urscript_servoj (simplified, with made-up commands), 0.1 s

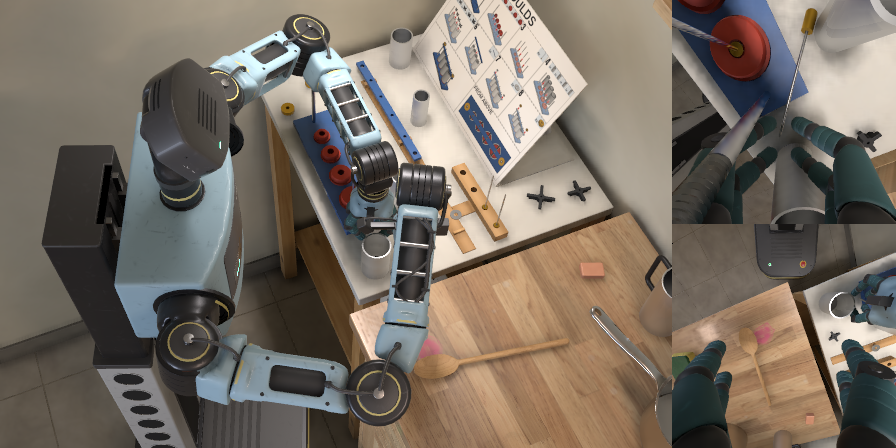R joints 85 17 -65 100 89 -114 -8, 411 -18 251, 0 0 -100, 0 100 0, 112, tips 19 -66 131, 19 66 131, -19 66 131, -19 -66 131. L joints 59 56 -77 127 -111 90 62, 359 174 47, 0 0 -100, 99 -13 0, 14, tips 18 15 131, 19 -15 131, -19 -15 131, -19 15 131. Torso joints 755. Base. Camera 271 -752 1550, 1 53 -85, 100 -1 0
right: servoj([1.4831, 0.2914, -1.1418, 1.7408, 1.5506, -1.9839, -0.1452])
right: rq_move(0)
right: set_thumb([0.019, -0.066, 0.131])
right: set_index([0.019, 0.066, 0.131])
right: set_middle([-0.019, 0.066, 0.131])
right: set_ring([-0.019, -0.066, 0.131])
left: servoj([1.0326, 0.9787, -1.3425, 2.2229, -1.9385, 1.5695, 1.0817])
left: rq_move(224)
left: set_thumb([0.018, 0.015, 0.131])
left: set_index([0.019, -0.015, 0.131])
left: set_middle([-0.019, -0.015, 0.131])
left: set_ring([-0.019, 0.015, 0.131])
set_torso([0.755])
set_base([0.000, 0.000, 0.0000])

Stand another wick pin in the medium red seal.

left: servoj([1.0122, 0.9731, -1.3588, 2.2080, -1.9705, 1.5461, 1.0778])
left: rq_move(225)
set_base([0.000, 0.000, -0.0005])
